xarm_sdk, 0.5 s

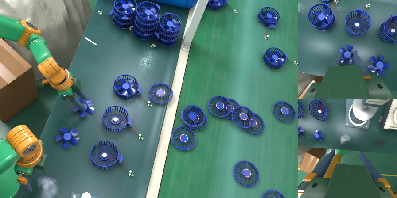R 377 -150 212, 0 0 -100, 0 -100 0, 80. L 405 175 48, 42 9 -90, 27 -96 2, 35. Camera 597 -404 1198, 2 50 -87, 96 22 15
right.set_servo_cartesian([377.2, -149.6, 211.7, 179.9, 0.1, 0.0])
right.set_gripper_position(850)
left.set_servo_cartesian([404.9, 175.2, 48.0, 178.5, -25.6, 16.1])
left.set_gripper_position(372)

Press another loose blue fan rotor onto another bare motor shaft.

right.set_servo_cartesian([377.5, -149.8, 211.5, 179.9, 0.1, 0.0])
left.set_servo_cartesian([404.1, 176.0, 34.3, 178.6, -25.4, 16.0])
